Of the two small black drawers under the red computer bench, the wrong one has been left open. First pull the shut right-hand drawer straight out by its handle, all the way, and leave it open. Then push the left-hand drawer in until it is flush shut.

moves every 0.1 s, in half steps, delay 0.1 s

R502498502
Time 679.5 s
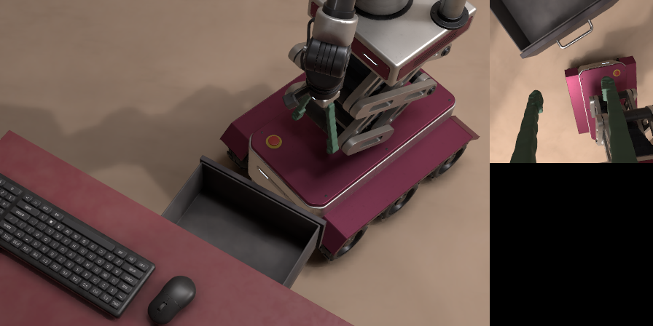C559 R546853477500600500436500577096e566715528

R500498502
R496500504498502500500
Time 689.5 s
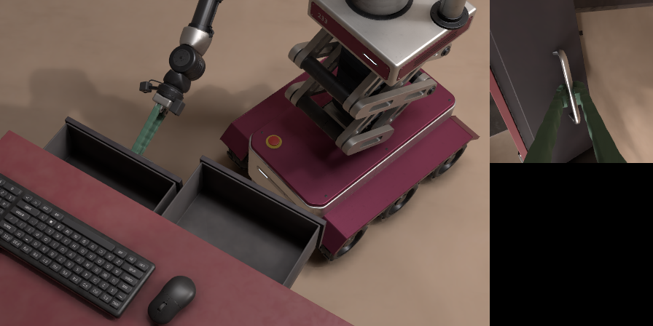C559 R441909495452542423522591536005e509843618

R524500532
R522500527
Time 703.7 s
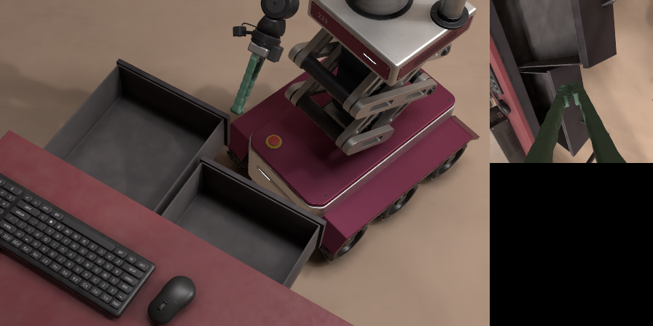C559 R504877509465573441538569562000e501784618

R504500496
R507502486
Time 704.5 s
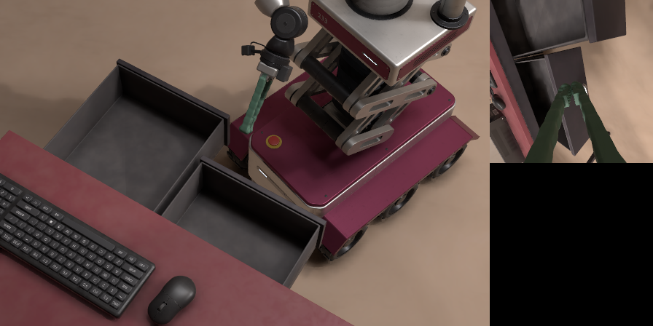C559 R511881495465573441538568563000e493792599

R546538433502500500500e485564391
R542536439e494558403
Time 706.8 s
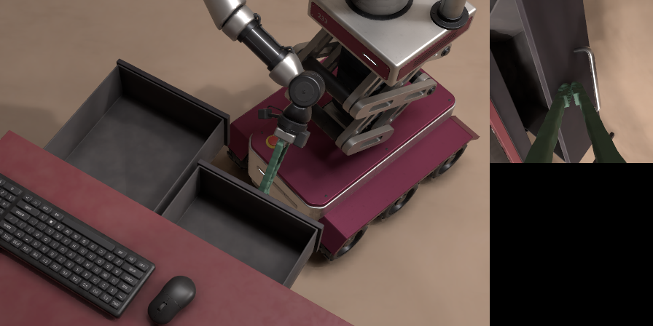C559 R519897463466574443538567564000e491812561

R484498473
R482498473e503498480
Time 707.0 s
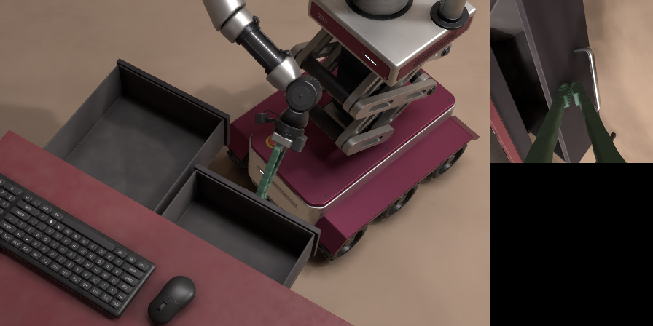C559 R517897460466574443538567564000e492810558

R482498473e503504484
R482498471
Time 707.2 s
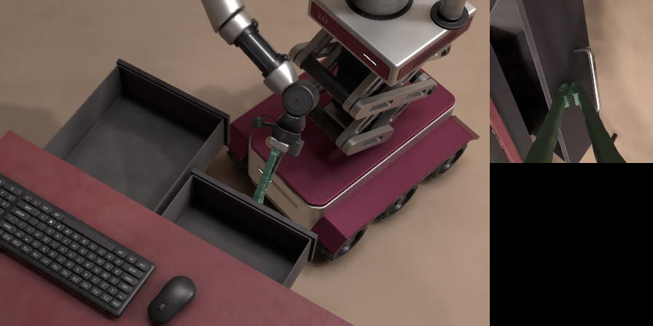C559 R515897457466575443538567564000e492810557

R482498469
R484498469
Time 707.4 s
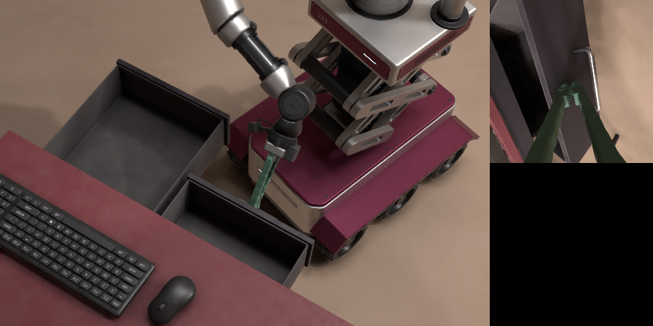C559 R513897454466574443538567564000e492810556

R484500471
R484500471
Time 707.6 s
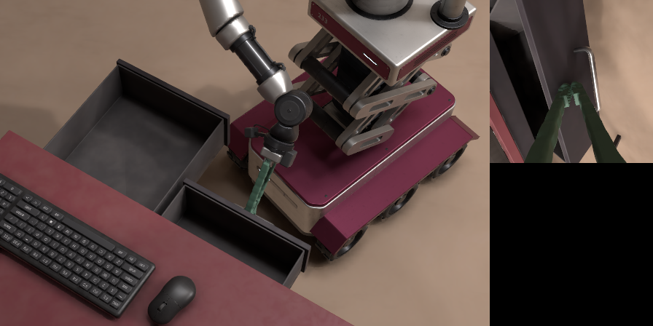C559 R511897451466575443538567564000e492809554

R484498471
R482496471e505506478
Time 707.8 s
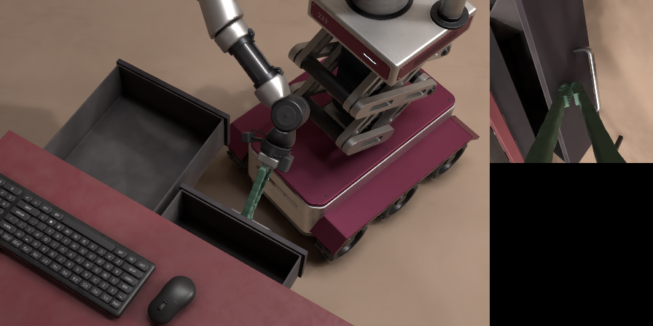C559 R509897447466574443538567564000e493808552

R482496471
R482496471
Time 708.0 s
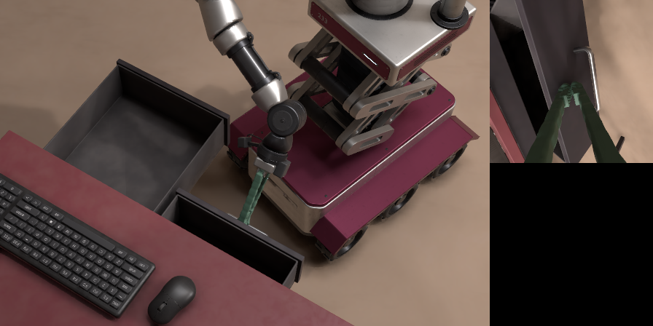C559 R507897443466575443538567564000e493808549

R484496471
R484498473
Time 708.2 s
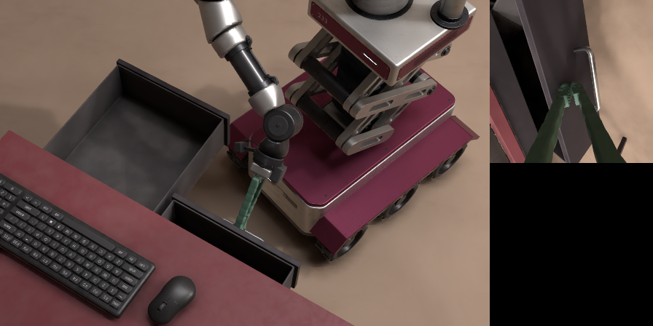C559 R505897440466575443538567564000e494807547

R486498473
R485498477
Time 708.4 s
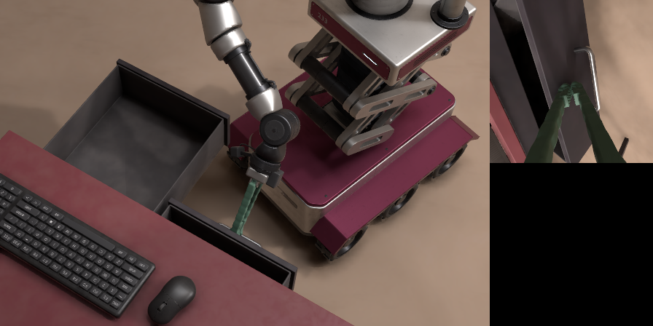C559 R503897437466574443538567564000e494807546

R485498481
R487498483
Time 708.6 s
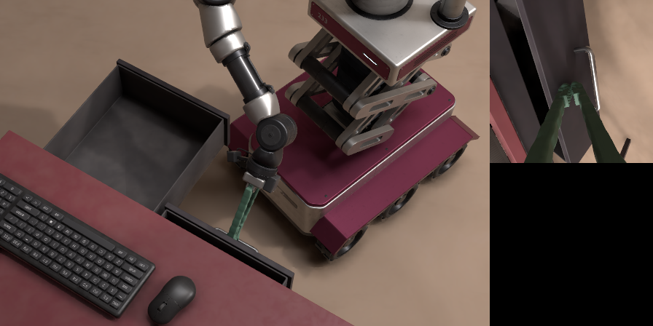C559 R502897435466575443538567564000e495806544

R489498485e507514480
R491500485
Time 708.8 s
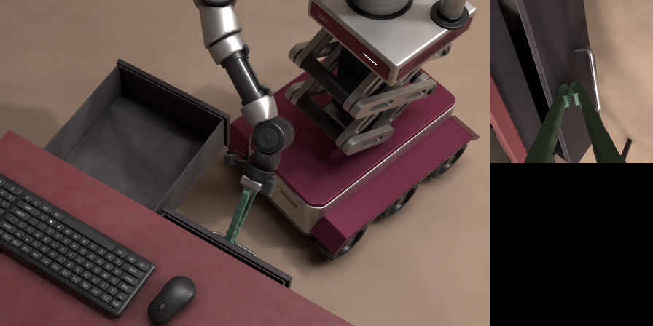C559 R500897432466574443538567564000e495806543

R495498490
R497498492
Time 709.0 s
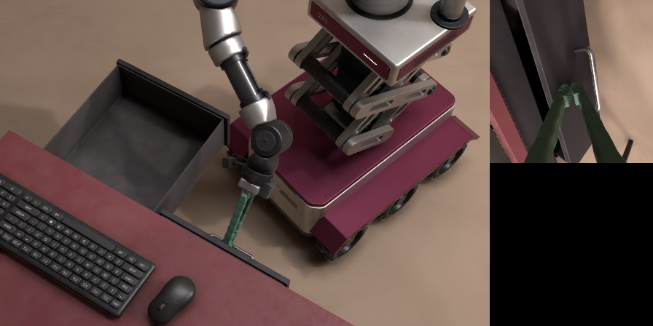C559 R499897431466574443538567564000e496807542

R498498496
R498498498
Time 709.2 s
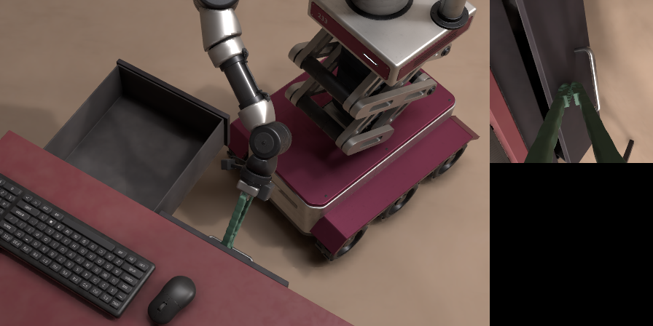C559 R498897430466574443538567564000e496806541

hold
hold
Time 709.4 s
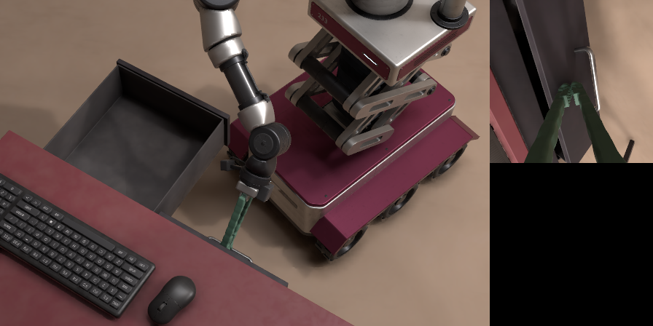C559 R498897429466574443538567564000e496806541

hold
R500498500
R498498496
R494498494
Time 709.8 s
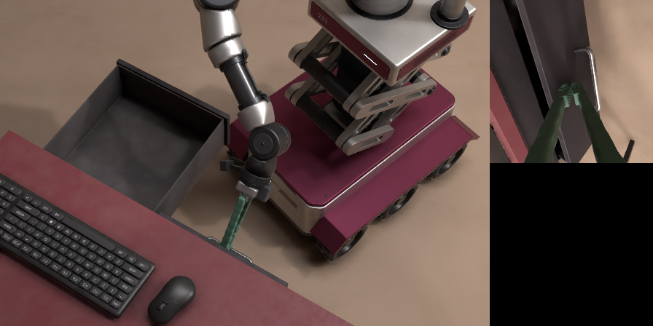C559 R498897429466574443538567564000e496806541

R494500494
R494500496
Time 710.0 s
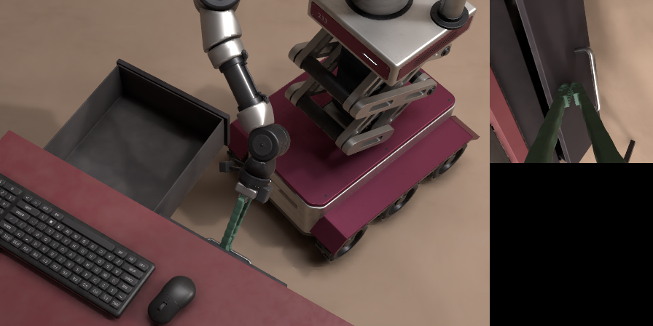C559 R497897428466574443538567564000e496806540

R494500496
R494500494
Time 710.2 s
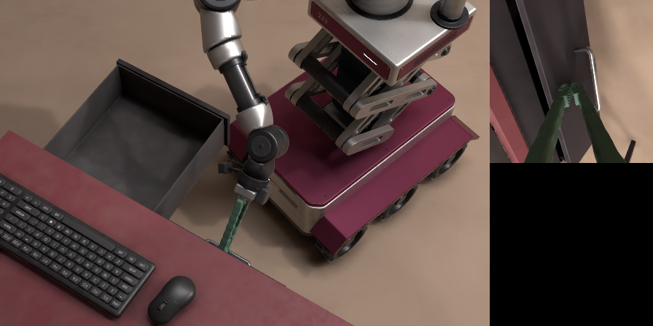C559 R497897428466574442538567564000e496806540

R496500494
R496498494
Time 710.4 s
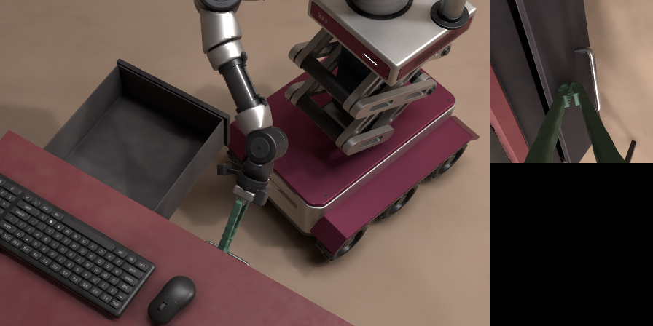C559 R496897426466574442538567564000e497806539

R496498494
R496498494
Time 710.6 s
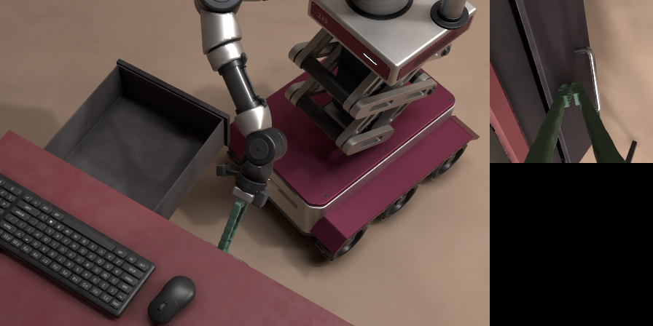C559 R496897426466574443538567564000e497806538

R496498494
R496498494
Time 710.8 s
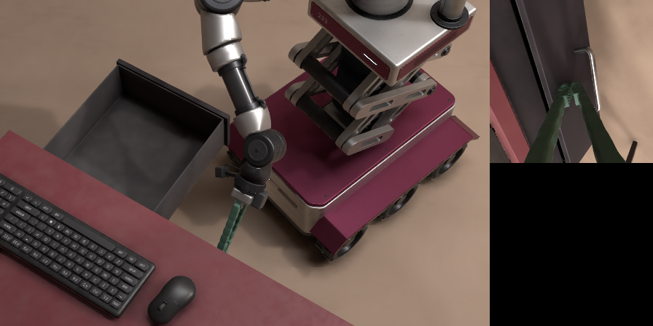C559 R495897425466574443538567564000e497806538

R498500494
R498500494
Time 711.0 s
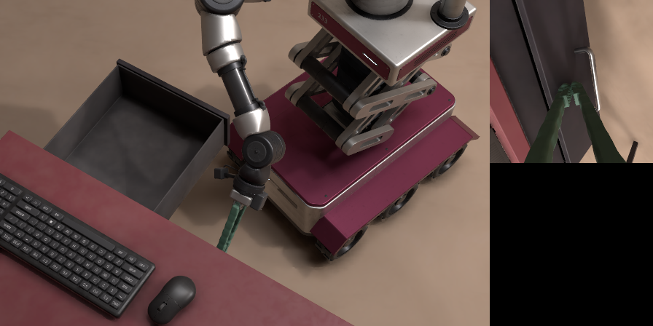C559 R495897424466574443538567564000e497806537

R497498490
R502498502
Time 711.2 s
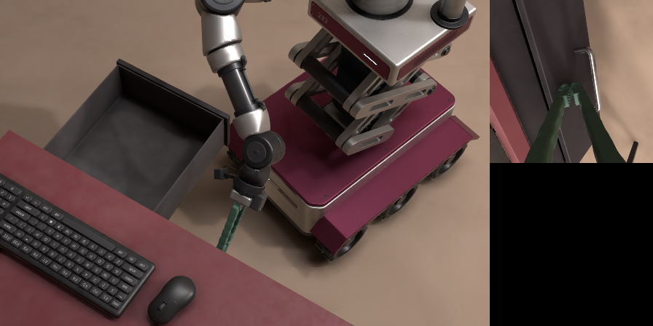C559 R495897424466574443538567564000e498806537

hold
hold
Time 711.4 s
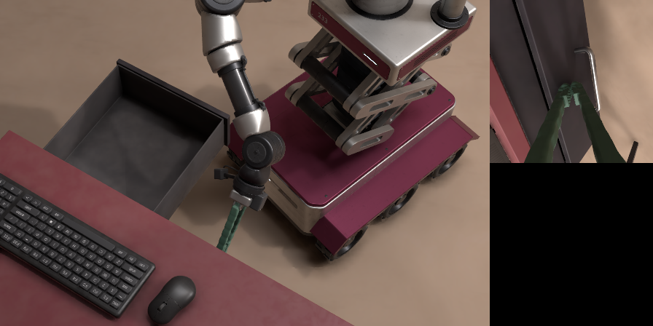C559 R495897424466574443538567564000e497805537

R502500500
hold
